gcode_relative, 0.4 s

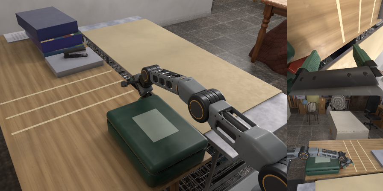R 816 -38 79, 58 -1 -81, 81 -6 58, 93. Camera -43 542 805, 65 -47 -59, -57 -82 3

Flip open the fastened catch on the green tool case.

G91 G1 X2.7 Y-1.3 Z8.0 A-0.1 B-1.9 C0.1 S94.0
